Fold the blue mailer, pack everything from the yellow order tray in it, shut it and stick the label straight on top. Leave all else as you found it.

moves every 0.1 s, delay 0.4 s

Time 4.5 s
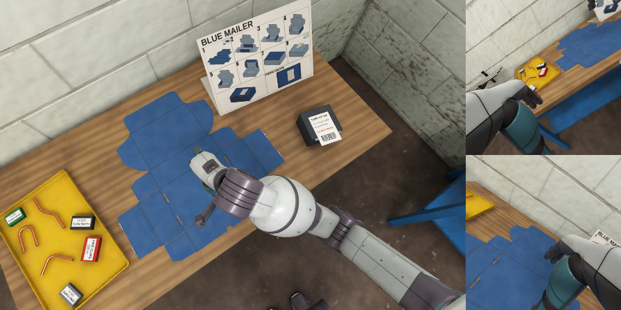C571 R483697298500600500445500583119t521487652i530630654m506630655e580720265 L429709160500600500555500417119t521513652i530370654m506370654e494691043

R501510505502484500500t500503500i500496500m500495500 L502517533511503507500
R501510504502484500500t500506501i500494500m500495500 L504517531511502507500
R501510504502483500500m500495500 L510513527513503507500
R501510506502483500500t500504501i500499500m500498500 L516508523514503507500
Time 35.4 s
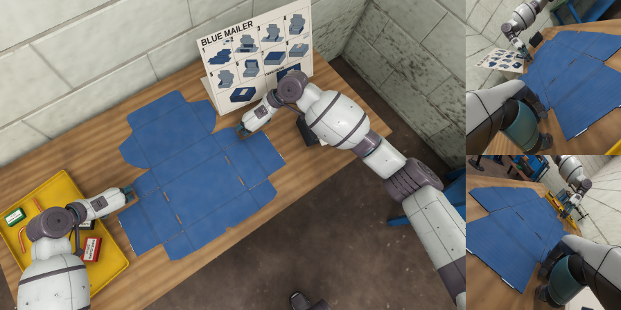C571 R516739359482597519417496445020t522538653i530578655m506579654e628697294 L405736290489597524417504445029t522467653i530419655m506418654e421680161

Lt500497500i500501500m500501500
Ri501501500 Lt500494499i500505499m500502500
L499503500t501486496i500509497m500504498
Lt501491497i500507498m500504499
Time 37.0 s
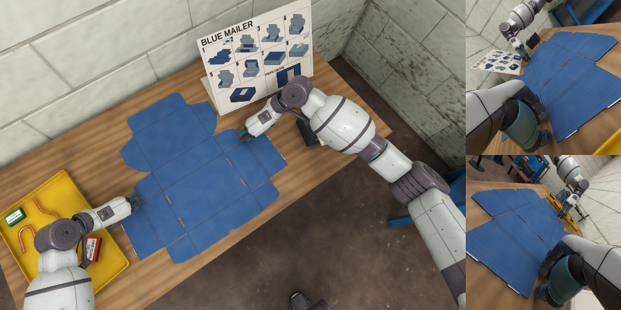C571 R519739354482596519417496445017t522540652i530577654m506578654e633699292 L409739283489596524417504444021t521462653i530418655m506422655e421683153

R504501493 L507503491e498497490
R504501493 L506503491i500502500
R503501496 L504503493
hold
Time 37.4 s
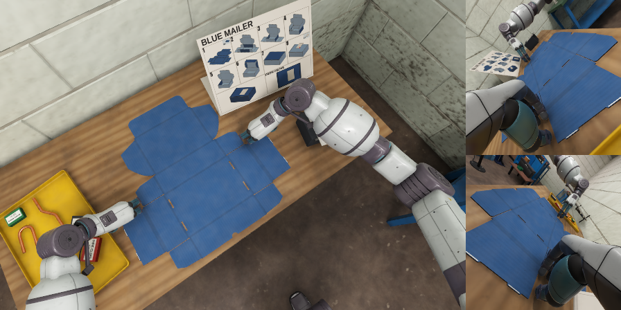C571 R521739351482596519417496445020t521538653i530578655m506578655e637699290 L412739279489596524417504445021t521462653i530420655m506422655e420683147

hold
Ri501500500
R500501500 L500503499
R503501494 L504503494
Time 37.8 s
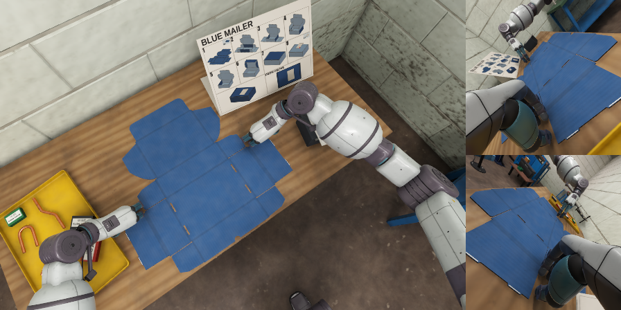C571 R523739349482597519417496445020t521537653i529578655m506578655e639700289 L414739277489596524417504445020t521462653i530422655m506422655e420682144

R508502488 L508503487
R511502484 L511503482
R512502483 L511503482
R511502484 L511504483
R511502484 L511504484
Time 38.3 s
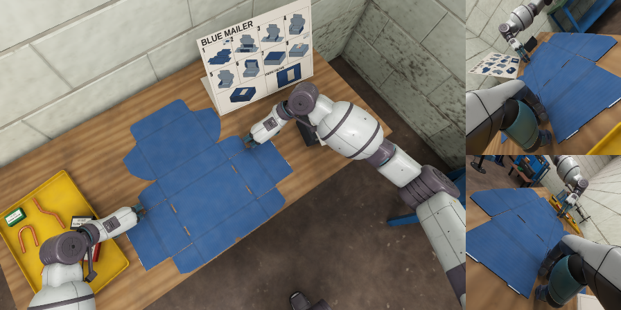C571 R524739347482596519417496445020t521538653i530578654m506578655e642700288 L415739274489596524417504445019t521462653i530422655m506422655e420682141

R510502483i500501501 L512504484
R511502483 L512504483i501499500
R511502483 L512503483
R511503483i500502500 L512503483i501498500e498493483
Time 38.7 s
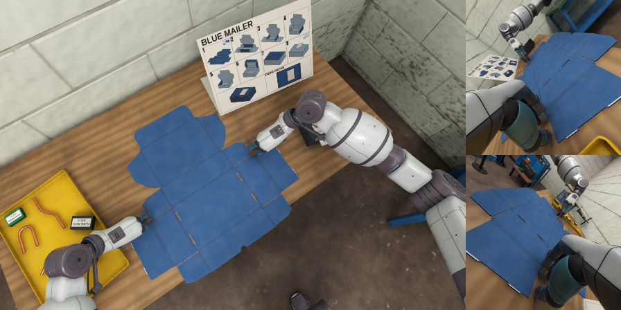C571 R529739339482596520417496445020t521538653i530578654m506578655e649701285 L420739267489596524417504444019t521462653i530423655m506422655e419681133

R511503483 L512503483
R511502483 L512503483
R511502484 L512503483i500498501
R511502484 L512503482
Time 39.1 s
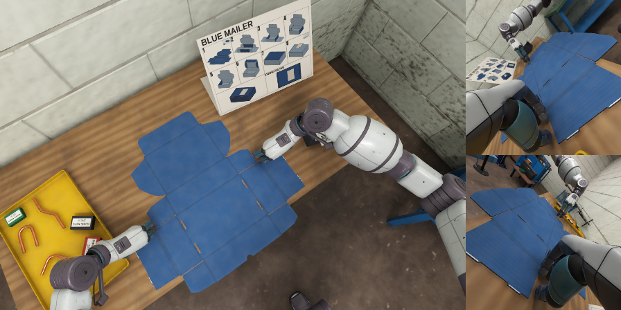C571 R533739333482596520417496445020t521538653i530578655m506578655e655701283 L424739261489596524417504444019t521462653i530423654m506422655e419680128

R511502484 L512503482i500498501
R511502484 L512502483
R507502489 L508502489
Ri501500500
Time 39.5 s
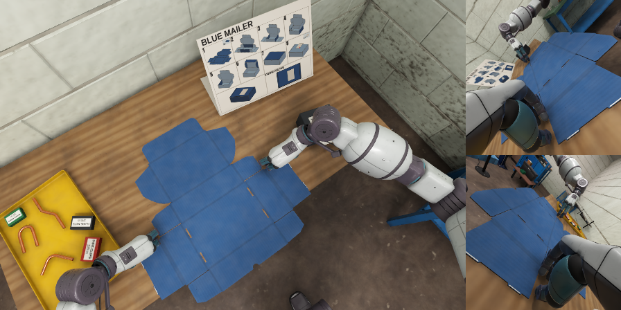C571 R538739325482596519417496445020t521538653i530579655m506578655e664700279 L430739253489596524417504445020t521462653i530422654m506422655e419676118

hold
hold
R499500500 L499495501
R499497501 L498489502
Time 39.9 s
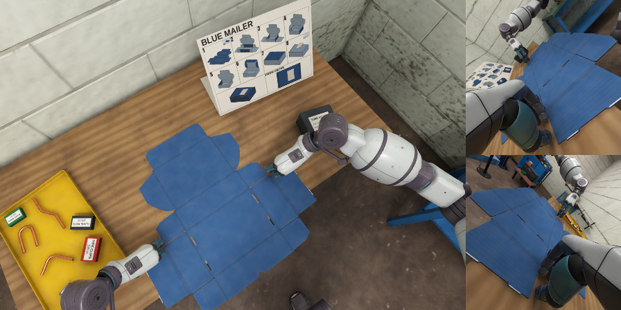C571 R541739321482596520417496445021t521538653i530579655m506578655e668700276 L433739249489596524417504445020t521462653i530421655m506422655e419674114

R498495501 L497484503i500501500
R498494501i499500500 L498485503500499499500t500502500i500499500m500498500
R499493500 L497488504499494496500t500504500i500497500m500496500
R500493500 L497493504498489492500t500502500i500499500m500498500
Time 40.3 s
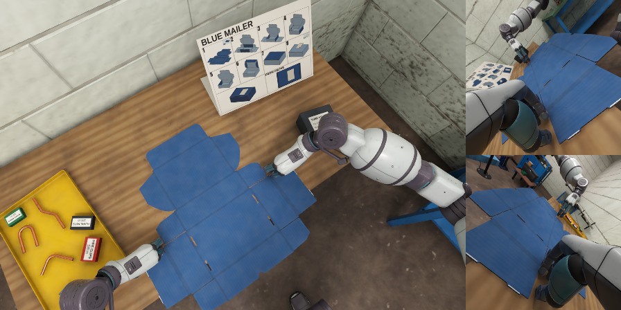C571 R541739321482597519417496445020t521538653i530579655m506578655e668699277 L432737249489596524417504445020t521462653i530421655m506422655e418674114

R499494501 L497495504497486490500t500504500i500497500m500496500
R498494500m500501500 L497495504497485489500t500501500i500499500m500499500e499497498
R498495496 L497495505498486489500t500504500i500496500m500496500
R497497491t500498500i500501500m500502500 L496495505498486490500t500501500i500499500m500499500
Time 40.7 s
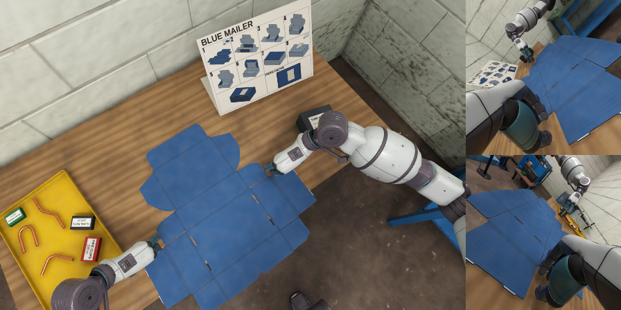C571 R540736321482597519417496445021t521538653i530579655m506578655e667699278 L431732250492597522420507440025t521464653i530419655m506419655e418673114

R496498486501501500500 L497496504498485490500t500504500i500496500m500496500
R495499483 L496495504498485489500t500501500i500499500m500499500
R496500483500501501500t500498500i500502500m500502500 L497496503498485489500t500504500i500496500m500496500
R496500484m500501500 L496496503498485490500t500501500i500499500m500499500
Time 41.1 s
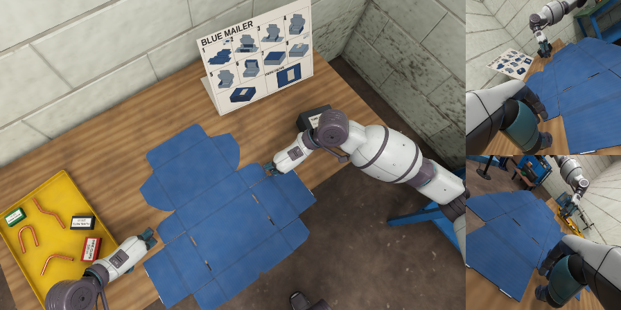C571 R540734320482597519417496445021t521537653i530579655m506579655e667698278 L431730252503598517437515424030t521467653i530417655m506417655e418672114

R495499484501500501500t500498500i500503500m500502500 L497496504498485490500t500504500i500496500m500496500
R495500483i500501500 L497495504498485490500t501501500i500499500m500499500
R495500483500501501500t501498500i500503500m500503500 L497496504498486490500t501505500i500496500m500496500
R495500483i500501500m500501500 L497496504498486489500t500501500i500500499m500499500
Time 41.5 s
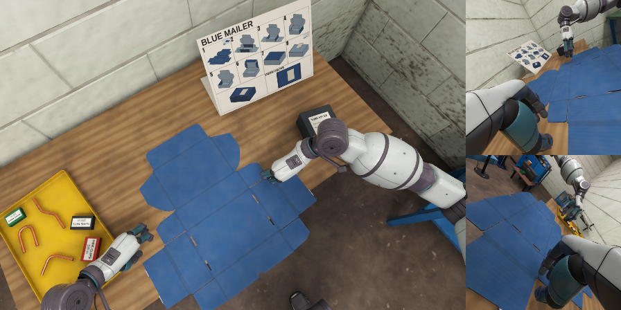C571 R538733313482596520416496446025t521535653i530580655m506581655e668699277 L430728254515598516459521411036t521470653i530414655m506413655e418672112

R495499483t500497500i500503500m500503500 L497496504498485489500t500504500i500496500m500496500e499494496
R496499483501501500500t500499500i500501500m500501500 L497496504498485490500t500501500i500499500m500499500
R495500483t500497500i500503500m500503500 L497496503498485490500t500505500i500496500m500496500
R495501483500500501500t500499500i500501500m500501500 L497497503497485490500t500502500i500499500m500499500
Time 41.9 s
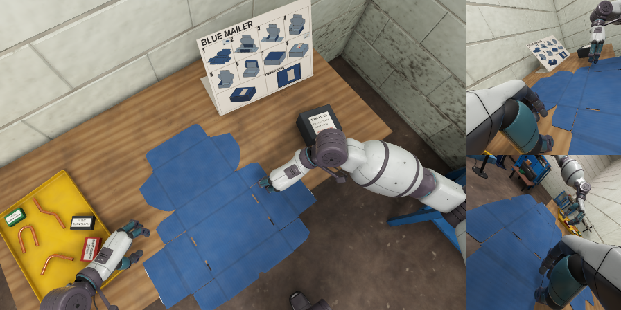C571 R535733306481596521415495447030t521533653i530583655m506583655e669701275 L429726256527595517483522404042t522473653i530411655m506410655e418671111

R495499484500500501500t500497500i500503500m500503500 L496495503498485490500t500505500i500496500m500496500
R495499484t500499500i500501500m500501500 L497495504498485490500t500501500i500499500m500499500
R495499483501501501500t500497500i500503500m500503500 L497496503498486489500t500504500i500496500m500496500
R496499483t500499500i500501500m500501500 L497496503498486489500t500501500i500499500m500499500
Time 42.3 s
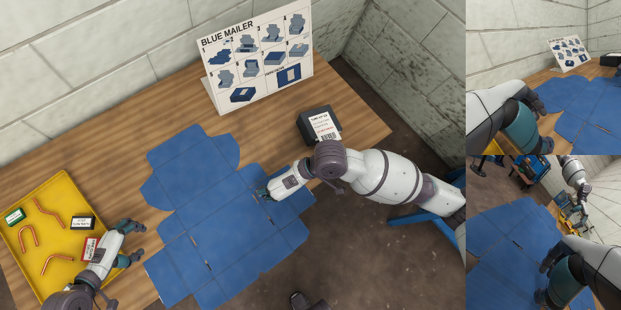C571 R533733299481596523415496448034t521531653i530585655m506586655e669702273 L428724257538590520508519402048t521476653i530408655m506407655e418669109

R496499483t500496500i500503500m500503500 L497497502497485490500t500504500i500496500m500496500
R496500483500501500500t500499500i500501500m500501500 L498496502497485490500t500501500i500499500m500499500
R496500483500501501500t500496500i500503500m500503500 L498496503497485490500t500504500i500496500m500496500
R496500484t500499500i500501500m500501500 L498497503497486489500t500507500i500493500m500494500
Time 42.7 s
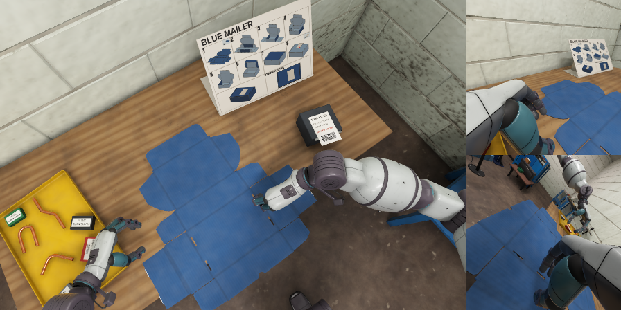C571 R531732292480595524415495448039t521529653i530588655m505588655e669704272 L427721259547584526532512406054t521479653i530405655m506404655e418667107

R496499484t500496500i500503500m500503500 L499499504495488488500t500510500i499490500m500491500
R496499483501501500500t500499500i500501500m500501500 L500501506493490488500t500511500i499489500m500489500
R495499483t500497500i500503500m500503500 L500501507492490487500t500511500i500489500m500489500
R495500484500501501500t501499500i500501500m500501500 L500500506492490487500t500512500i500489500m500489500e498502511
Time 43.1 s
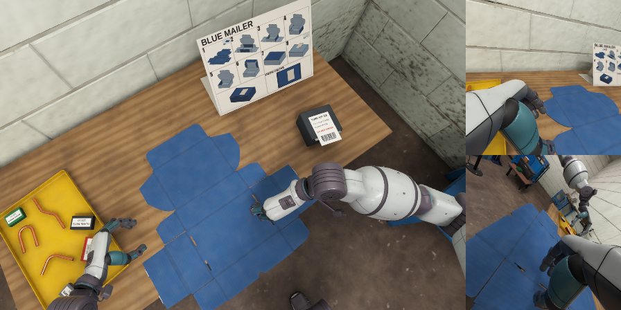C571 R529732285480595524414494449044t521526653i530590655m505590655e668706270 L426719261553578534553501415060t521482653i530402655m506401655e418666106

R496499484t501496500i500503500m500503500 L500500506492490487500t501512500i500489500m500489500
R496499483t500499500i500501500m500501500 L501501506492490487500t501512500i500490500m500489500
R495499483501501500500t500496500i500503500m500503499 L501502506492490487500t500511499i500490499m500489499
R494500483501501501500t500499500i500501500m500501499 L500501506492490487500t500509499i500492499m500490500
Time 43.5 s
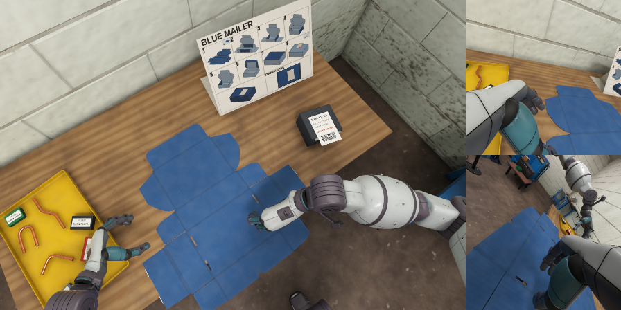C571 R527732277480595525413494450049t521523653i530593655m505593655e667709267 L426719263563569535565478427090t521497653i530386655m506386655e417668110

R495500484t500497500i500503500m500503500 L500500506492491487500i500494499
R496499484t500499500i500501500m500501500 L501500506492491488500m500497500
R497500487t500497500i500503500m500503500 L501501506492490488500
R498502490500501500500 L501502505492490487500
